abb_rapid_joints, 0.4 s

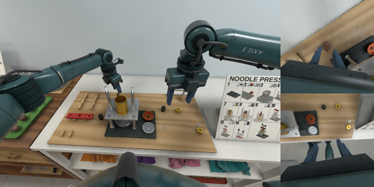R joints 98 47 -86 118 -80 97 -111, 383 -169 241, -1 -1 -100, 4 -100 1, 60. L joints 82 13 -87 52 85 -76 -15, 621 77 107, 10 -14 -98, -80 -60 0, 36. Torso joints 403. Base. Camera 112 -7 537, 73 -7 -68, -9 -100 0
T_ROB_R: MoveAbsJ [98.3,47.4,-85.8,118.1,-79.7,96.9,-110.6], vmax, fine, tool0;
T_ROB_R: g_MoveTo 60.3;
T_ROB_L: MoveAbsJ [81.6,12.8,-86.6,51.5,85.3,-76.4,-14.8], vmax, fine, tool0;
T_ROB_L: g_MoveTo 36.1;
Set_torso [403.2];
Set_base [0.0,0.0,0.0];

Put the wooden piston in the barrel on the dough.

T_ROB_L: MoveAbsJ [80.9,13.2,-86.7,52.1,84.8,-75.5,-14.5], vmax, fine, tool0;
Set_base [0.0,0.1,0.0];
